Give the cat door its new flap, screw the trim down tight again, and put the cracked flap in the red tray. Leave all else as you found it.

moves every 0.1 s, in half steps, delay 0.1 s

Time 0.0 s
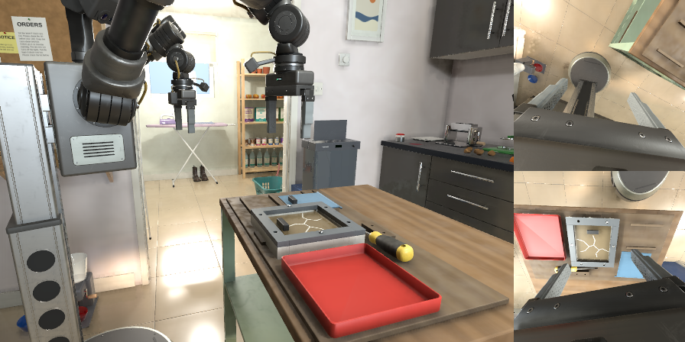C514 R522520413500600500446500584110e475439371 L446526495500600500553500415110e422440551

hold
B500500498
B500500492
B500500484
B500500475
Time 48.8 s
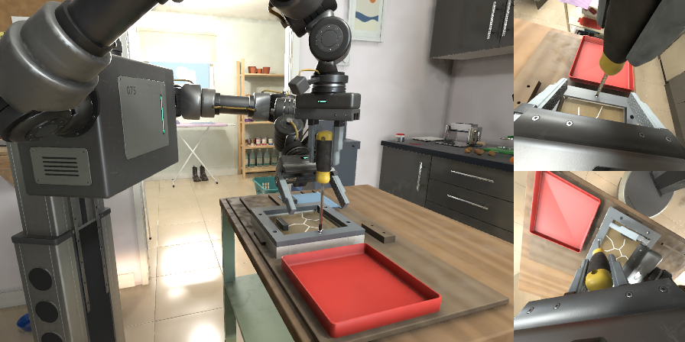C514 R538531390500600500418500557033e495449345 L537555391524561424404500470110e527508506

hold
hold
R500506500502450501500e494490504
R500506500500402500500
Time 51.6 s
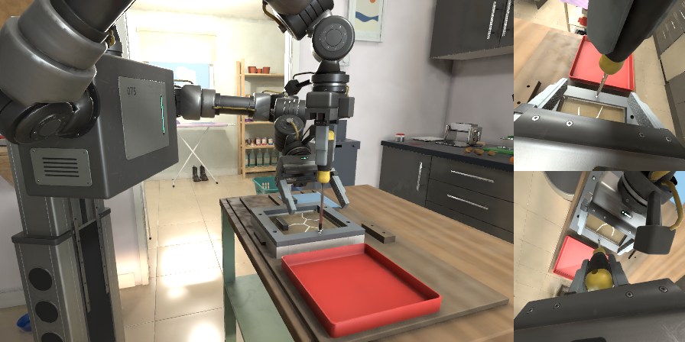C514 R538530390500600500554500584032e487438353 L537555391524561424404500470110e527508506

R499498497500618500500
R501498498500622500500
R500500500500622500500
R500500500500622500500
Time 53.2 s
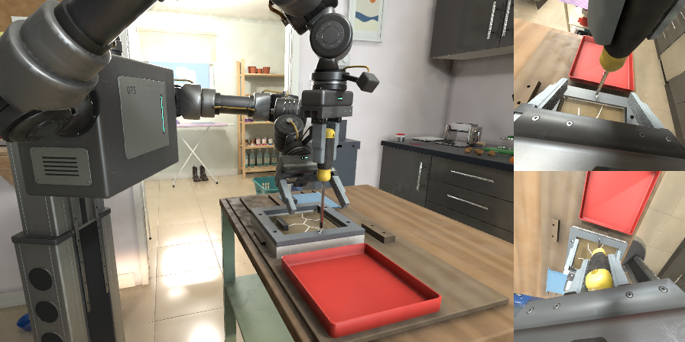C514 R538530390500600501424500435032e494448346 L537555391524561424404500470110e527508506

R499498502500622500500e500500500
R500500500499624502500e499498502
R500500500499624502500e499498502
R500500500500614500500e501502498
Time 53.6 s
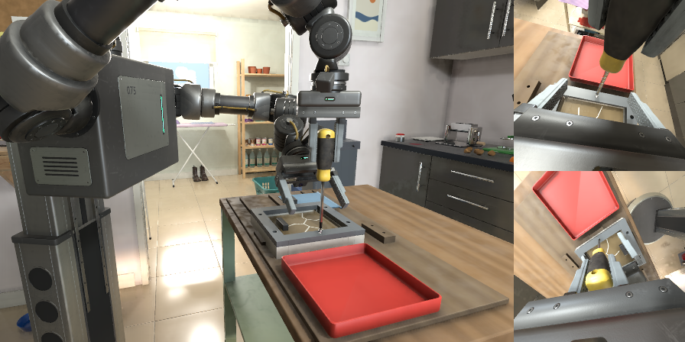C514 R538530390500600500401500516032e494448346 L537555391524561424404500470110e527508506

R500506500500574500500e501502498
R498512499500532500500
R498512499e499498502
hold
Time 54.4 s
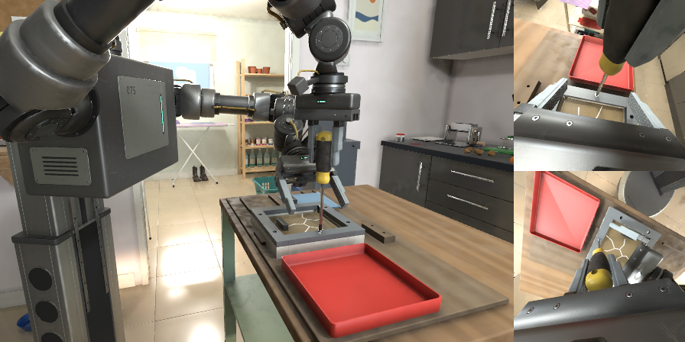C514 R537531390500600500418500557032e494447346 L537555391524561424404500470110e527508506

R500506500500402500500
R500506500500376500500e488480512
R500506500500374500500
R500504500500374500500
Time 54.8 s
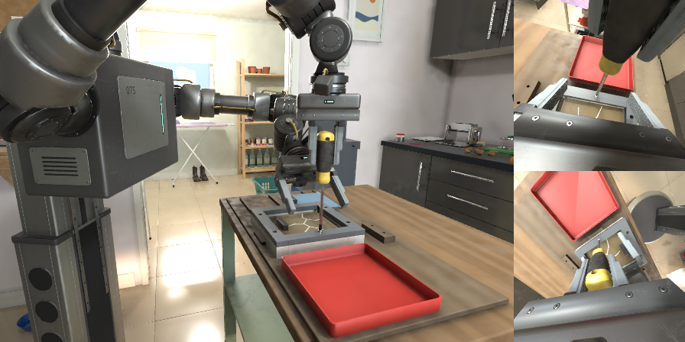C514 R537531390500600501400500497032e492445347 L537555391524561424404500470110e527508506

R500504500500374500500e485478518
R500504500500374500500
R500504500501374498500e494492508
R502504501501374498500e503504497
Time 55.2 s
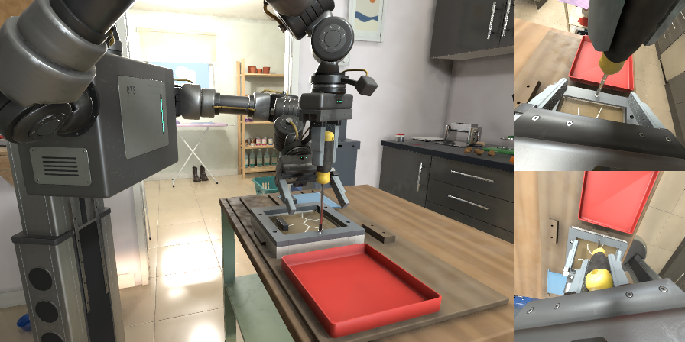C514 R537531390499600500438500421032e489440351 L537555391524561424404500470110e527508506

R502504501501374498500
R502504501501374498500e502502496
R502506501501374498500e502506495
R504504502503374499500e502506495
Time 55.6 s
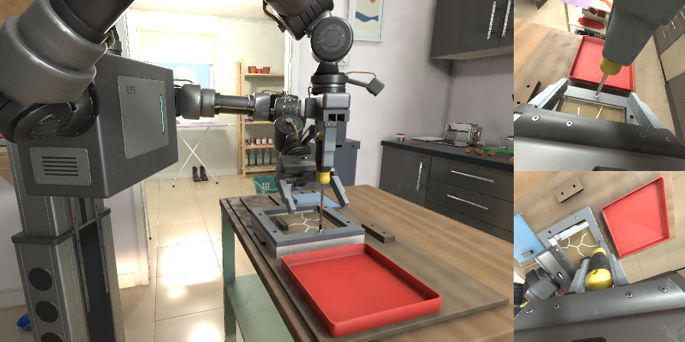C514 R537531390500600500520500402032e489440351 L537555391524561424405500470110e527508506

R504504502503372499500e502504495
R504504502503374499500e502504495
R503506503503374499500e502502496
R501504503503374499500e502504495
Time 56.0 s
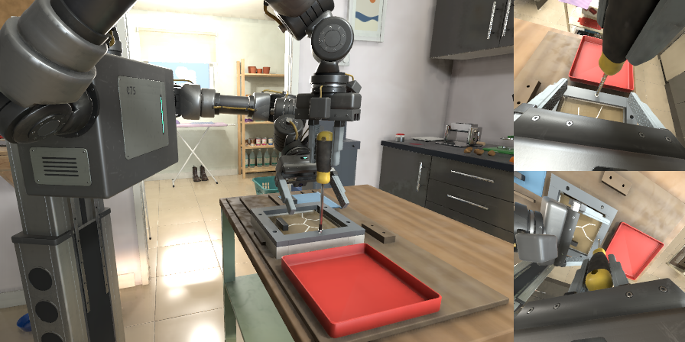C514 R538531390499600499588500453032e489440351 L537555391524561424404500470110e527508506

R501504503503374499500
R501504503503374499500e501504492
R501506503502374501500
R501504503502374501500
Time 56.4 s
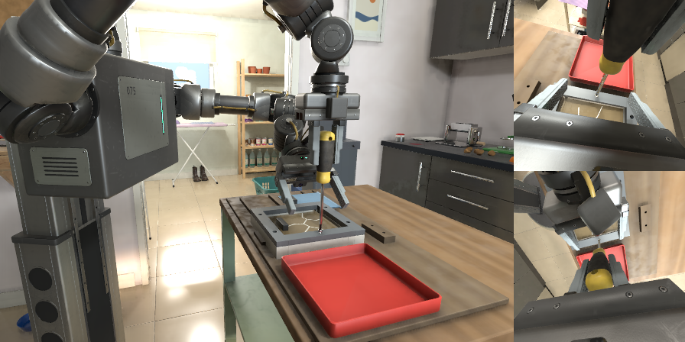C514 R538531390500600499593500537032e489440352 L537555391524561424404500470110e527508506

R501504503502382501500
R501504503502422501500
hold
R499504502
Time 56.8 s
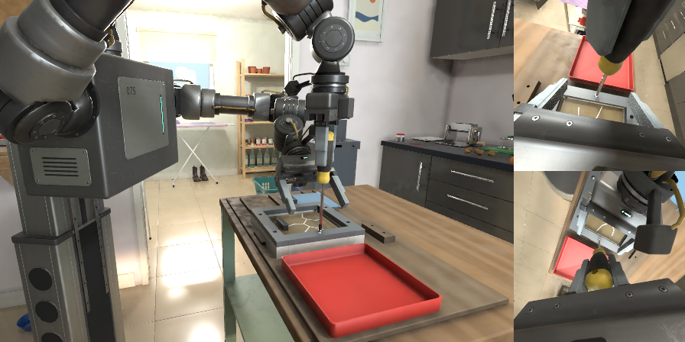C514 R538531390500600500551500586032e487438354 L537555391524561424404500470110e527508506

hold
R499504502503498499500
hold
hold
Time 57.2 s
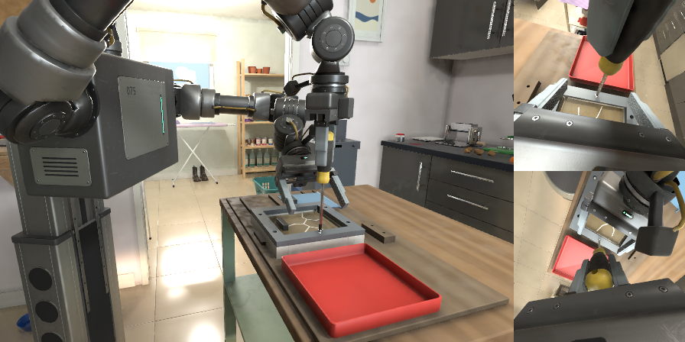C514 R538531390500600500550500587032e487437354 L537555391524561424404500470110e527508506

R501490503 L496500514
R499474502502502501500 L490500533
R496470509502514501500 L480500563
R491478520500534500500 L469500587
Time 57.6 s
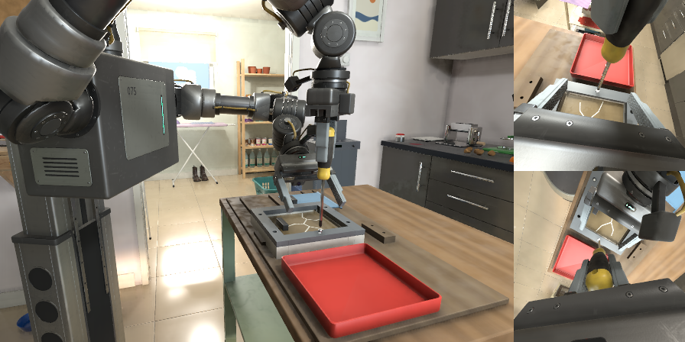C514 R538528390500600501551500586032e486437354 L536555395524561424405500470110e526508509

R487490538500564500500 L465500605
R484498550500590500500 L464502609e460498607
R482502558499608502500 L464502607e453494608
R480502559499614502500 L467502597
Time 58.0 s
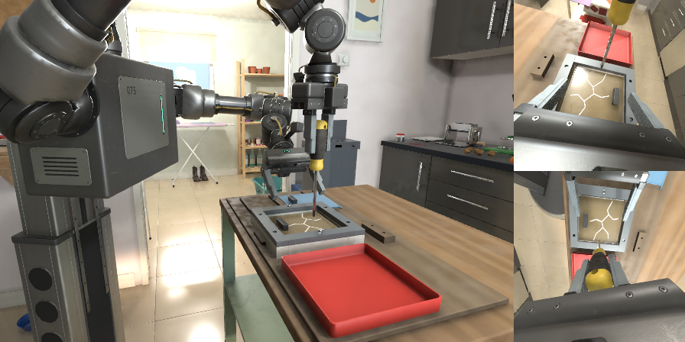C514 R535526398500600501586500551032e487437355 L529555417524561424405500470110e520509529

R479502561500616500500 L474502572
R479502561500616500500 L484500545
R479502561500616500500 L493498521
R480502559500618500500
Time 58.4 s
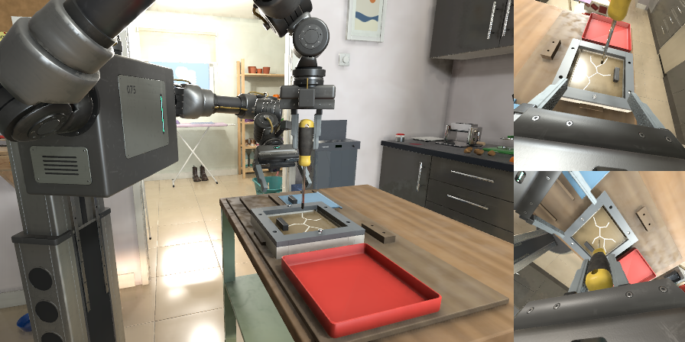C514 R531527411500600500596500471032e491442360 L524555430524561424405500470110e512508544

R480502559500618500500 L500502500502500501500
R479502561500616500500e503512546
R481502555500602500500e497506545
R484500545500586500500e496502538 L497498501
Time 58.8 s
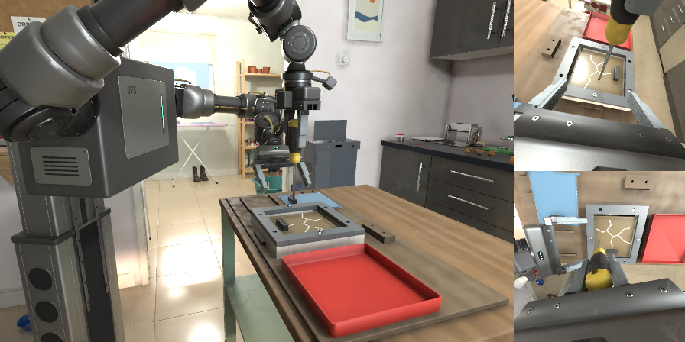C514 R527528423500600500544500410032e495446368 L524556430524562425405500470110e511508545

R489504530502556501500e498500523
R496508514502530501500e499498513
R499508502500512500500
R500506500
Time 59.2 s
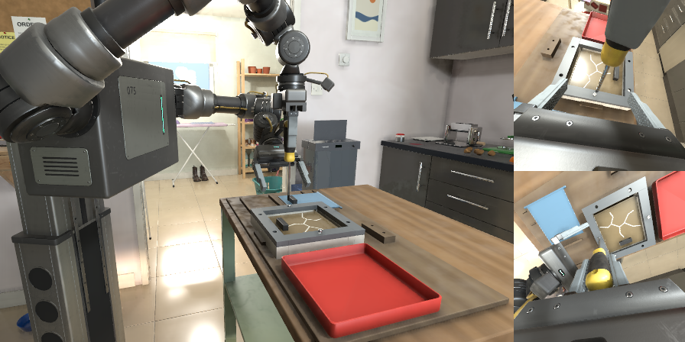C514 R525529428500600500510500401032e494446374 L524555430524562425405500470110e511508545

hold
hold
R500500500
hold
hold
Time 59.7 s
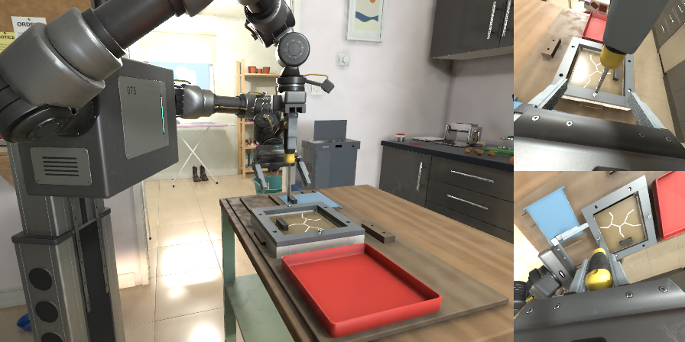C514 R525529428500600500510500400032e494447374 L524555430524562425405500470110e511508545

R499504502
R501510503 L500500500
R501514503
R502516501
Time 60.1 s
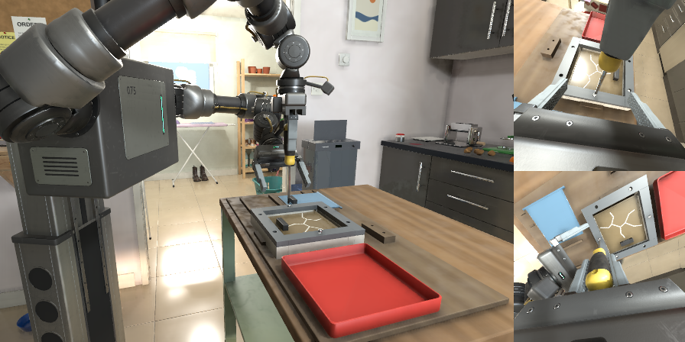C514 R525531429500600500510500400032e495447374 L524555430524562425405500470110e511508545

hold
hold
R500504500500458500500
R501504498500414500500
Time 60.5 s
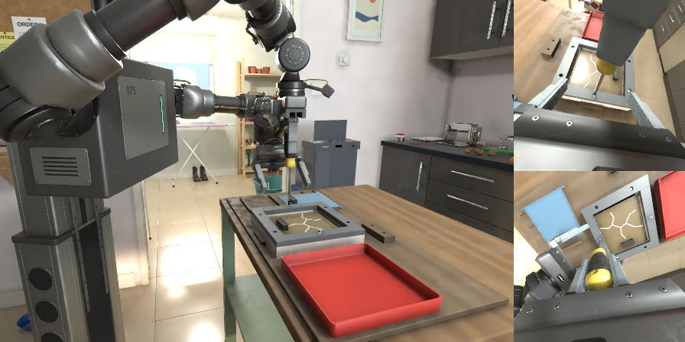C514 R525532429500600500512500401032e495448374 L524555430524562425405500470110e511508545

R501504498500390500500
R501504498500386500500
R503504499500386500500e479476512
R503504499500388500500
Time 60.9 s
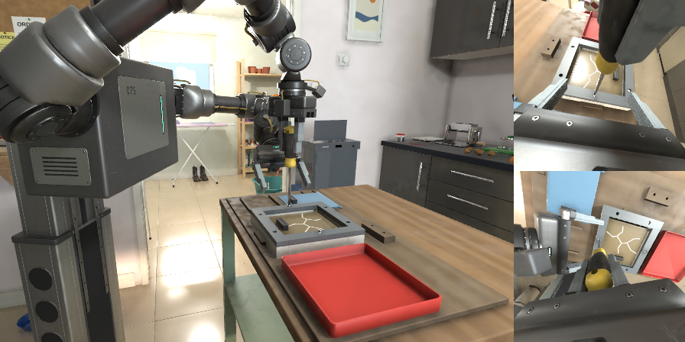C514 R525532429500600500577500436032e493445375 L524555430524562425405500470110e511508545

R503504499500388500500
R502504501499388497500
R502504501501386498500
R502504501501386498500
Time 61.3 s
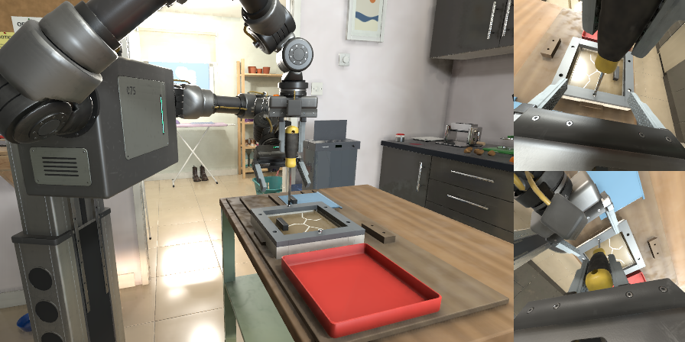C514 R526532429500600500600500509032e488440378 L524555430524562425405500470110e511508545

R502504501500386500500e488490512
R504504502498388499500e493496510
R504504502499388497500e498500505
R502504501501394498500
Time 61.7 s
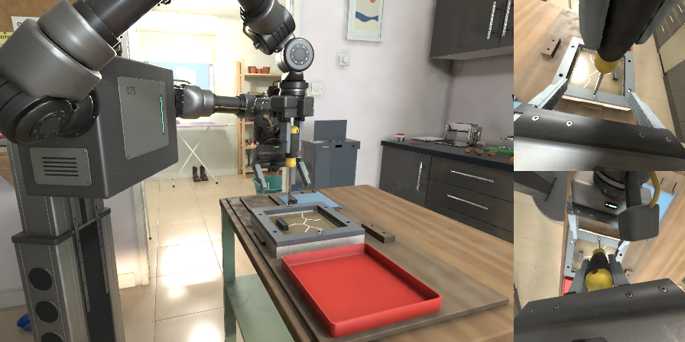C514 R526532429499600500564500577032e486438381 L524555430524562425405500470110e511508545

R502504501501430498500
hold
hold
hold
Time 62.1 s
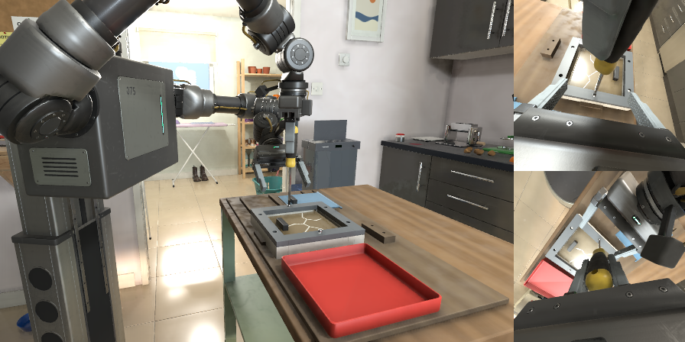C514 R526532429500600500528500596032e484437382 L524555430524562425405500470110e511508545

R500498500
R498490499501508498500
R498490499501548498500
R498494499502592501500
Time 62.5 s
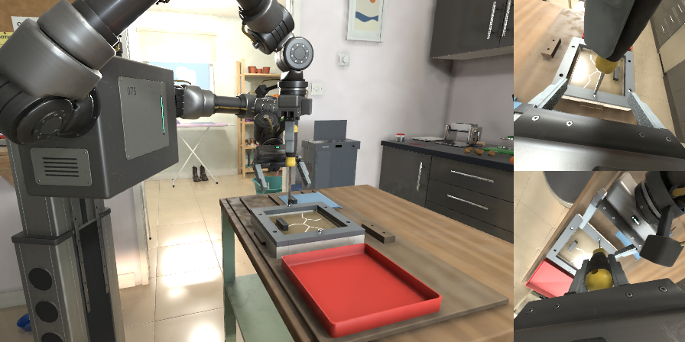C514 R526531429500600500532500595032e484437382 L524555430524562425405500470110e511508545

R498498499502618501500
R499498497500622500500
R499500497499622502500
R498500499499624502500
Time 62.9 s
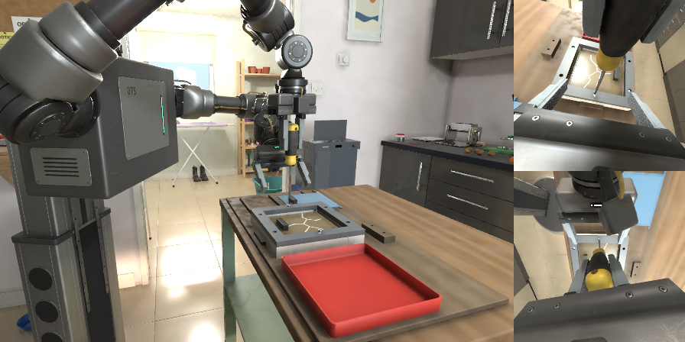C514 R526531429500600500591500541032e488440378 L524555430524562425405500470110e511508545

R497500501500622500500
R497500501500622500500
R498500499500622500500
R500500500500624500500
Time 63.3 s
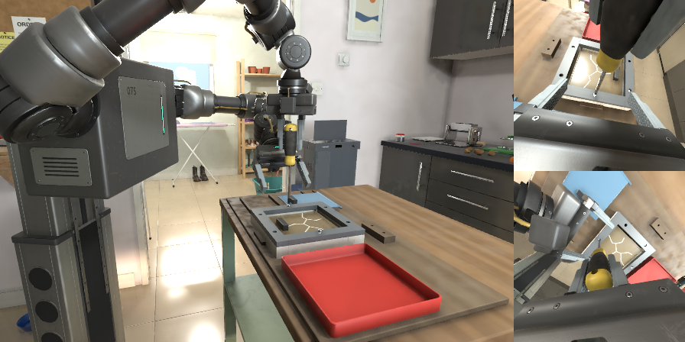C514 R525531429500600501590500457032e492445375 L524555430524562425405500470110e511508545

R500500500500624500500e514518498
R497500501499622502500e504506500
R497500501499622502500e501500503
R497500501500622500500e499500502
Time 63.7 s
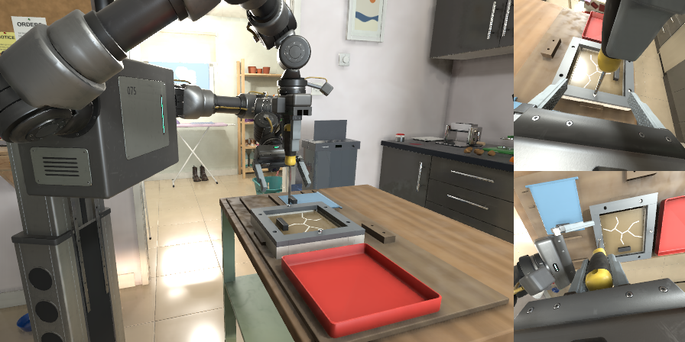C514 R525531429500600500525500403032e495449374 L524555430524562425405500470110e511508545

R500498500500624500500e497496501
R500498500500622500500e499500502
R500498500500622500500e501500503
R499502502500622500500e501500503
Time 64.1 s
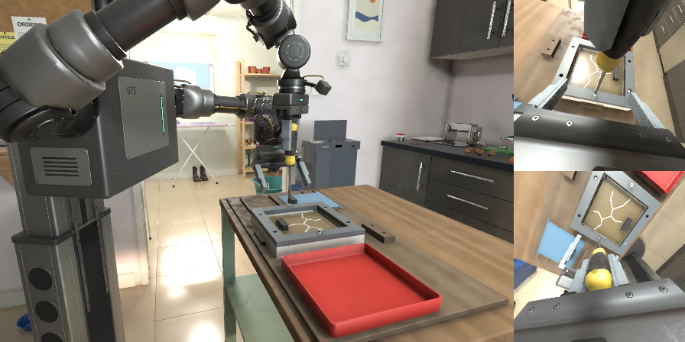C514 R525531429500600500442500419032e495448374 L524555430524562425405500470110e511508545

R502500501500622500500e501502503
R500500500499622502500e499500502
R500498500499624502500e497498501
R500500500500616500500e499498502
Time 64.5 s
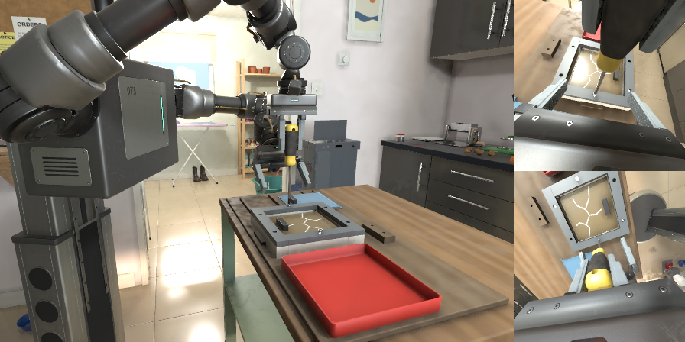C514 R525531429500600500400500492032e495449375 L524555430524562425405500470110e511508545

R500508500500574500500
R500514500500530500500
hold
hold
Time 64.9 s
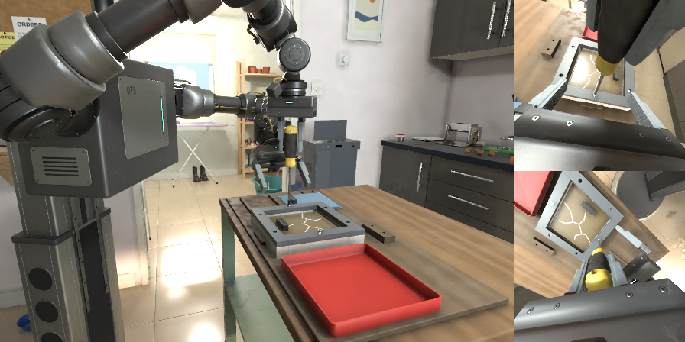C514 R526532429500600500407500536032e496449375 L524555430524562425405500470110e511508545

R498506499500452500500
R498504499500404500500
R498504499500378500500e481474507
R500504500500376500500
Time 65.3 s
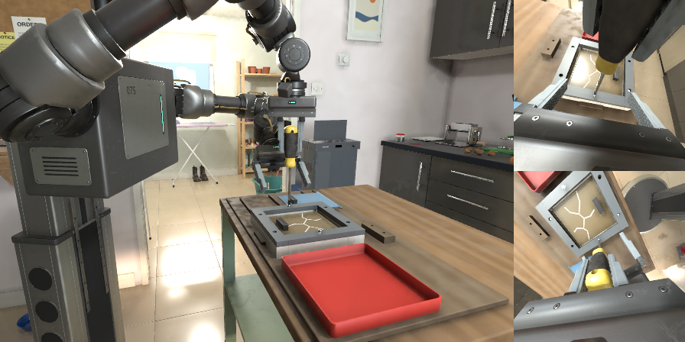C514 R525532429500600500400500495032e495448375 L524555430524562425405500470110e511508545

R498504499500372500500
R498504499500376500500e478476514
R500504500500374500500
R500504500500374500500
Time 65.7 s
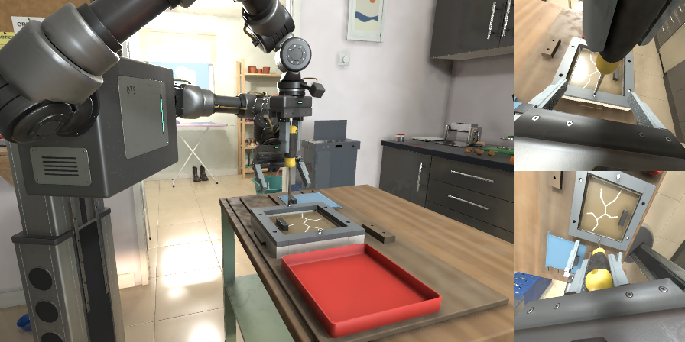C514 R525532429500600501440500420032e491443377 L524555430524562425405500470110e511508545

R498504499498374499500
R498504499501374498500
R500504500500376500500
R500504500500376500500e494496508
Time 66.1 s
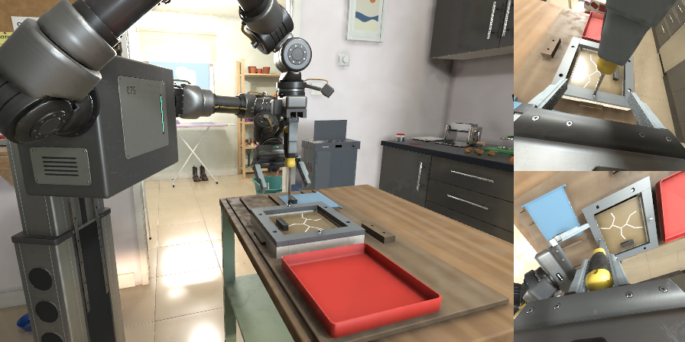C514 R525532429500600500523500403032e486438379 L524555430524562425405500470110e511508545

R500504500500376500500e503504499
R501504498500374500500e503504497
R503504499502374501500e503502497
R503504499502374501500e503502499
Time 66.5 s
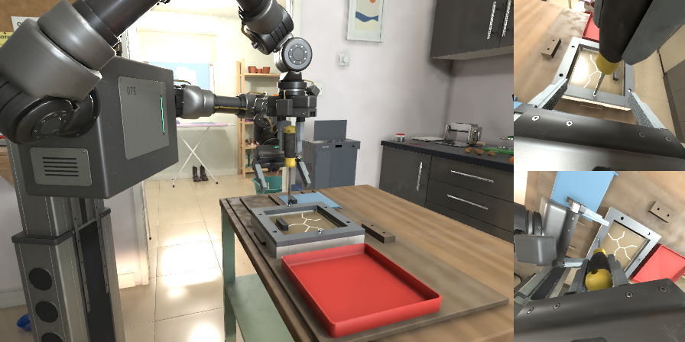C514 R525532429500600500589500455032e485437381 L524555430524562425405500470110e511508545

R502504501500376500500e502502501
R499504502500374500500e502502501
R499504502500374500500e505504498
R500504500502374501500e505504498
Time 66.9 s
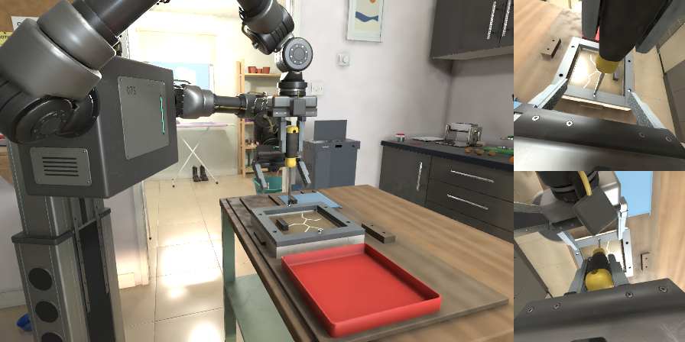C514 R526532429500600500592500540032e485437381 L524555430524562425405500470110e511508545

R500504500502376501500e499500502
R500504500502382501500
R499496502500424500500
R499490502499474502500
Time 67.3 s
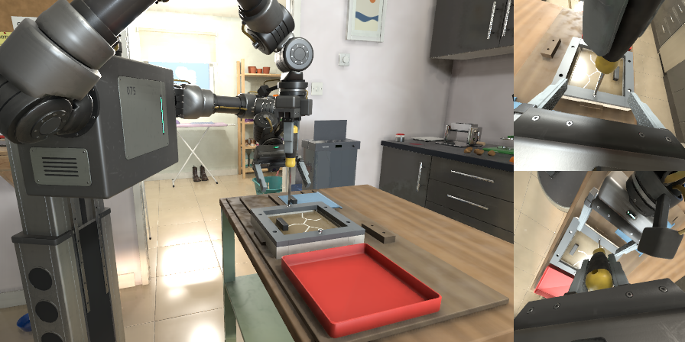C514 R526532429500600501534499594032e484437381 L524555430524562425405500470110e511508545

R499490502499542502500
R500494500500592500500
R499498497500616500500
R499498497500622500500
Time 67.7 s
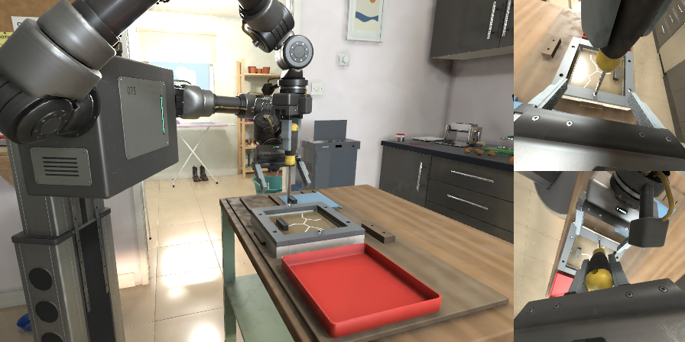C514 R526530429500600500565500576032e485437380 L524555430524562425405500470110e511508545

R498500499500624500500
R498500499500622500500
R498500499500622500500
R498500499500624500500
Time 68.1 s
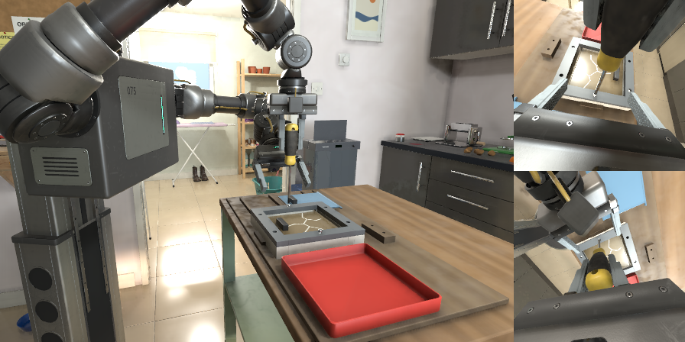C514 R525530429500600500600500499032e489441377 L524555430524562425405500470110e511508545

R498500499500622500500
R499500502500622500500e515518496
R499500502499622502500
R499500502499622502500e512518499
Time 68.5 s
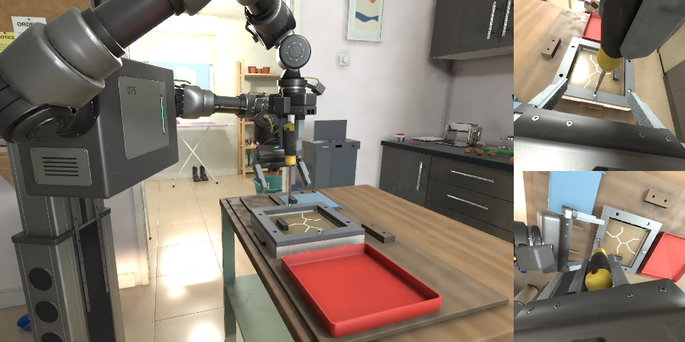C514 R525530429500600500563500423032e494446374 L524555430524562425405500470110e511508545

R497500501500622500500e505508498
R497498501500624500500e502502501
R498498499500624500500e501500503
R500500500500624500500e499500502
